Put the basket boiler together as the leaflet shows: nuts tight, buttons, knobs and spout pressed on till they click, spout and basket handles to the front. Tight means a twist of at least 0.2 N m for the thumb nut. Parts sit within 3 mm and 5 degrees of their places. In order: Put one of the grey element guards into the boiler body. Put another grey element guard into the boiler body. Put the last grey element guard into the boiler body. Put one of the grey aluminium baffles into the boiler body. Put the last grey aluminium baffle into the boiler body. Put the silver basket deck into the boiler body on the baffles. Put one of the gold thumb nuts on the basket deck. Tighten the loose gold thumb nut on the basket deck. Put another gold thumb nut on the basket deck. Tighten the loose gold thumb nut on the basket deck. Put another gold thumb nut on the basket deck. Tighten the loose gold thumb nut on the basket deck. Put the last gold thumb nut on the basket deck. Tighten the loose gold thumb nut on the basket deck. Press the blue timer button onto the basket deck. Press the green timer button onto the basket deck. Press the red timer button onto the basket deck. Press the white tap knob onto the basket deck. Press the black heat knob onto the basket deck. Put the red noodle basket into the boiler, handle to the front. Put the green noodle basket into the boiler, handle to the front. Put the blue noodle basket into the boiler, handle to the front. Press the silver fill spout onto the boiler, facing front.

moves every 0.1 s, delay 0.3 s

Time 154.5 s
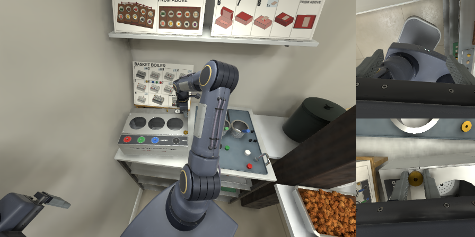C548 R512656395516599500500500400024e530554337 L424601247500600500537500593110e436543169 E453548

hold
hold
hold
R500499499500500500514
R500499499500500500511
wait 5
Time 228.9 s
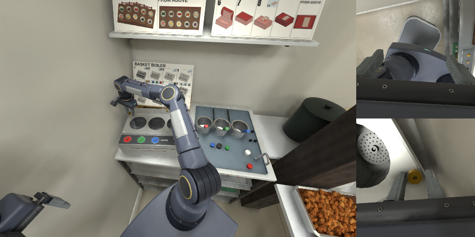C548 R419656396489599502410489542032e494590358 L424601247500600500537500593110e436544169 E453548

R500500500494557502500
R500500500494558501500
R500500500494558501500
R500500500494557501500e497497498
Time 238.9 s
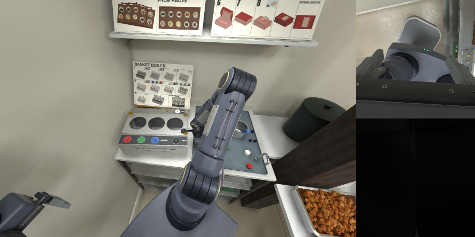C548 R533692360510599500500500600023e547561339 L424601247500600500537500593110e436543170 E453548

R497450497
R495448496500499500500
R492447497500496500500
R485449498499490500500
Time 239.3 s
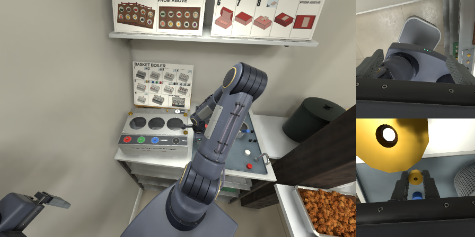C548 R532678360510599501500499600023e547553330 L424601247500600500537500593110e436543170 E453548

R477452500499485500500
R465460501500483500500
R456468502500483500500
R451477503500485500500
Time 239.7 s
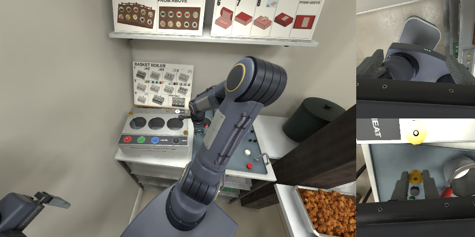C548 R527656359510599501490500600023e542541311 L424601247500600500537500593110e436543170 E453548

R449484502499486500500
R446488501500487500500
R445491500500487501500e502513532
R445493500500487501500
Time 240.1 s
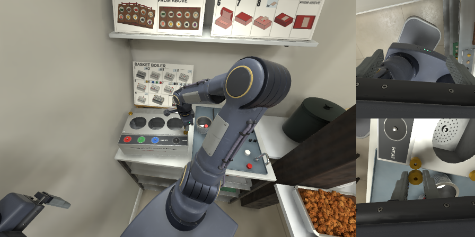C548 R509644360510599504467500594023e539539306 L424601247500600500537500593110e436543170 E453548

R448494502500487501500
R448495503500486500500
R447496504500486500500
R444495503500486501500
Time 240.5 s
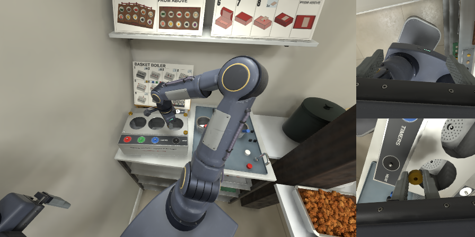C548 R488641360509599505452500587023e539544319 L424601247500600500537500593110e436543170 E453548

R443493501500487501500
R445494499501487500500
R447495499501487500500
R449495501500487501500
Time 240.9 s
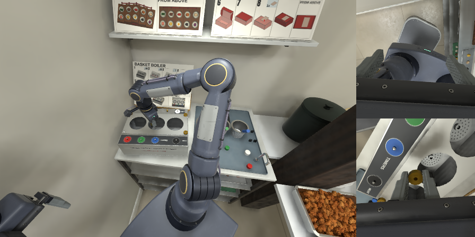C548 R462638361508599507433500574023e530552335 L424601247500600500537500593110e436543169 E453548

R450496503500487501500e461522516
R450503501500485501500
R454512498500483500500
R464524498501483500500
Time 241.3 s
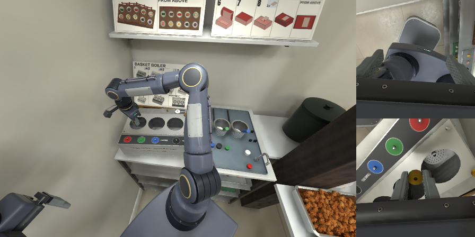C548 R442636361507599508421500562023e514561344 L424601247500600500537500593110e436543169 E453548

R475533500501484501500
R488531501500488501500
R496524501500494501500
R500514500
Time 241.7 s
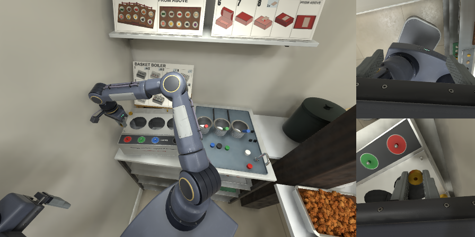C548 R422644360505599509408501539023e497571349 L424601247500600500537500593110e436543169 E453548

hold
hold
R501499500500499500500
hold
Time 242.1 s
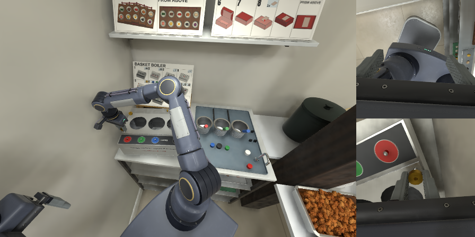C548 R419652361503599510405500531023e494576351 L424601247500600500537500593110e436544169 E453548

R501499499500500500500
hold
hold
R501500500
R501501500
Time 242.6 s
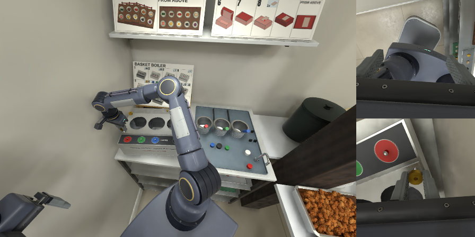C548 R419653361503599510405500531023e494576351 L424601247500600500537500593110e436544169 E453548

R501503499
R501504499
R501504499
R501504500e500505503
R501504500
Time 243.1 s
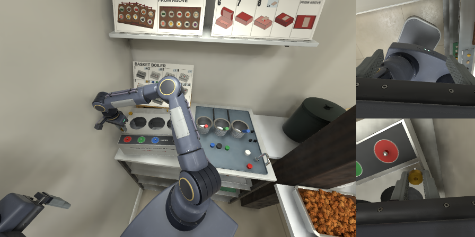C548 R420653361503599510405500531023e494576351 L424601247500600500537500593110e436544169 E453548

R501504500
hold
hold
hold
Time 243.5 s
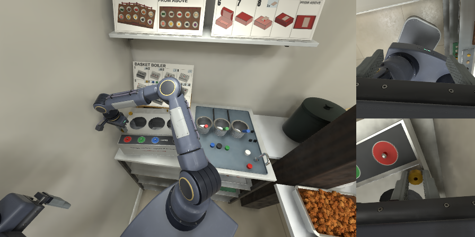C548 R420655361503599510405500531023e494578352 L424601247500600500537500593110e436544169 E453548

R502499500500500500515
R502499500500500500513
hold
hold
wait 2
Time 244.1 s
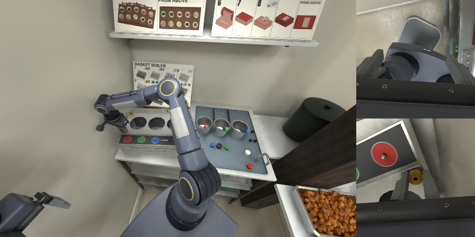C548 R420656361503600509405500531023e494578352 L424601247500600500537500593110e436544169 E453548

R500499499499497500500
R500499498496492501500
R500499498494487502500
R501499498494486502500
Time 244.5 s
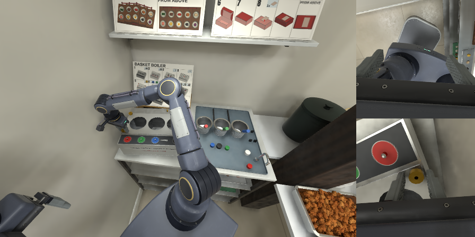C548 R420656361503600509405500530036e494578352 L424601247500600500537500593110e436544169 E453548

R501499499495476501477
R500500499497460500500e502512507
R500500499499472500500
R501500499500512500500
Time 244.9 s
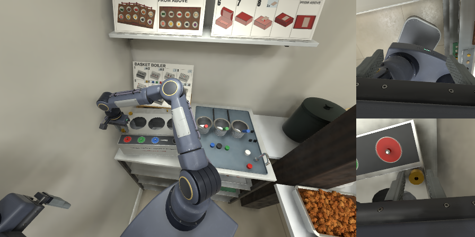C548 R420656360500600502401500512036e496580354 L424601247500600500537500593110e436544169 E453548

R501499499500545500500
R501499499500556500500e497491494
R501499500500558500500
R501499500500558500500
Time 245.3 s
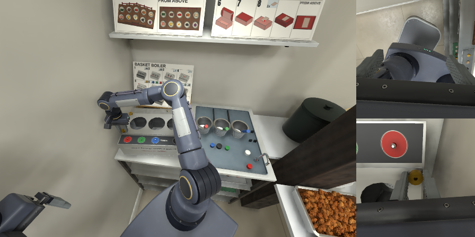C548 R419656360500600500400500500024e496582355 L424602247500600500537500593110e436543169 E453548

R501499500500558500500e496491494
R501499500500558499500
R501499500500557499500
R501499500500557500500e496491493
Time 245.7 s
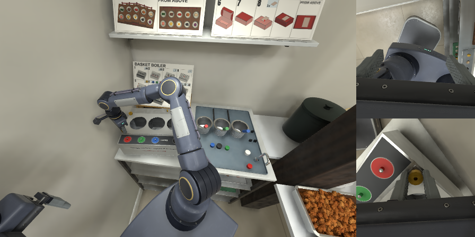C548 R419656360500600500426500567024e495578352 L424601247500600500537500593110e436544169 E453548

R501499500501557500500
R501499500500558500500
R501499500500556500500e495492492
R501499500500557500500
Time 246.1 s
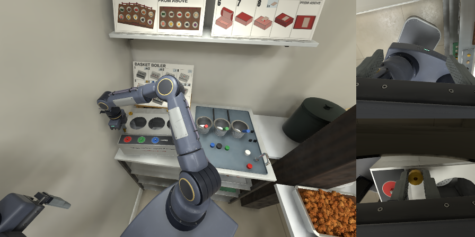C548 R419656361500600500512500599024e493574349 L424601247500600500537500593110e436544169 E453548

R501499500500558500500
R501499499501557500500e494492492
R501499499501557500515
R501499499500557500508
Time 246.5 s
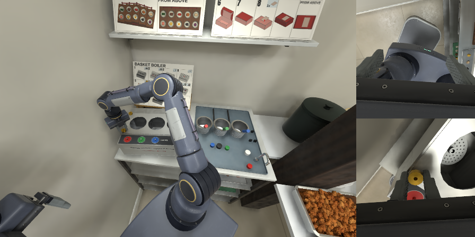C548 R419656361500600500581500558024e491570346 L424601247500600500537500593110e436543169 E453548

R501499499500532500500
R500499499500488500500
R500499499500455500500
R501500499500444500500e506510511
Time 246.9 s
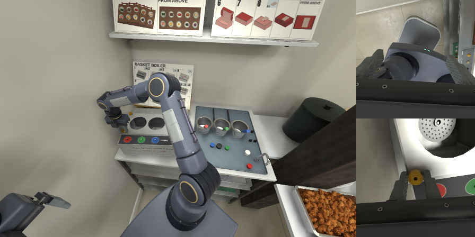C548 R419656360500600500598500483034e489566342 L424601247500600500537500593110e436543169 E453548

R501499500500443500500
R501499500500442500500
R501499500500442500500
R501500499500444500500e505511510
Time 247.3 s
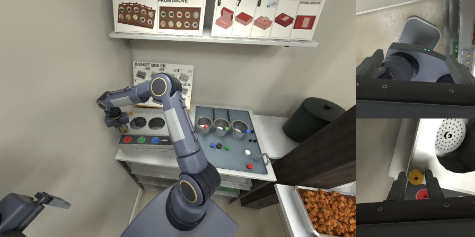C548 R419656360500600500591500542032e490568344 L424601247500600500537500593110e436544169 E453548

R501500499500444500500
R501500500500444500500
R501499500500442500500e504511508
R501499500500443500500
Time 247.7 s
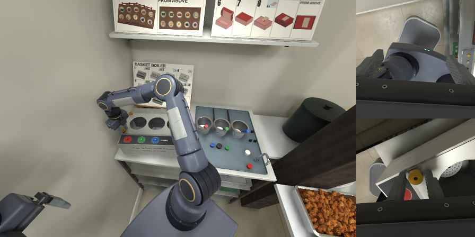C548 R419656360500600500530500595032e492572348 L424601247500600500537500593110e436544169 E453548

R501499499500444500500
R501500499500443500500e503511507
R500500499500442500500
R500500499500443500500
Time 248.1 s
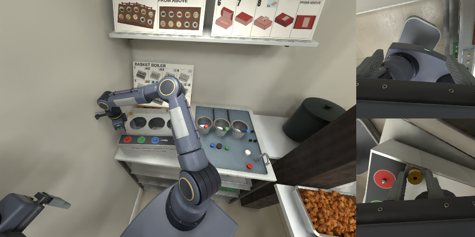C548 R419656361500600500450500586032e494576351 L424601247500600500537500593110e436544169 E453548

R500499499500443500481e503512507
R501499499500442501500
R501499499500468501500
R501499499500513500500
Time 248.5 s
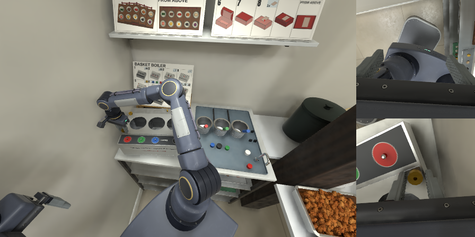C548 R419656361500600500405501531032e495580354 L424601247500600500537500593110e436544169 E453548

R501499498500545500500
R500499498501556500500e496492495
R500499498500557500500
R500499498500557500500
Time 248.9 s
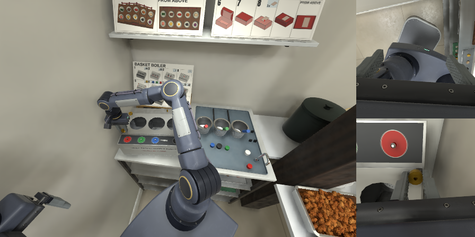C548 R419656361500600500400500501023e496582355 L424601247500600500537500593110e436544169 E453548

R500499498500558500500
R500499498500557500500e496492494
R500499499500557500500
R500499499500557500500
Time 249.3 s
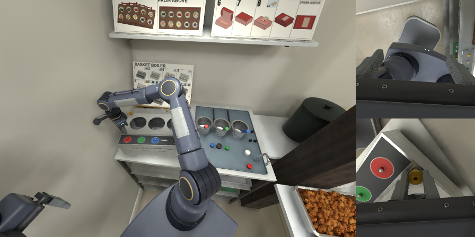C548 R419656360500600500434500575023e495578352 L424601247500600500537500593110e436543169 E453548

R500499499500556500500
R501499499500557501500
R501499499500557501500e496492493
R501499499500558500500
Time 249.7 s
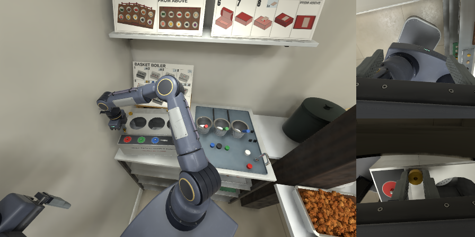C548 R419657360501600500511500599023e493574349 L424601247500600500537500593110e436544169 E453548

R501499499500556500500
R501499499500557500500e494493492
R500499499500557500515
R500499500500557500510
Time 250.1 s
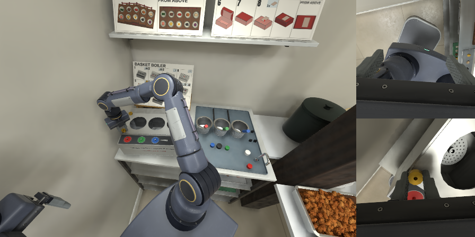C548 R419656360500600500581500559023e491570346 L424601247500600500537500593110e436543169 E453548

R500499500500533500500
R500499500500488500500
R501499499500455500500
R501500499500444500500e507510512
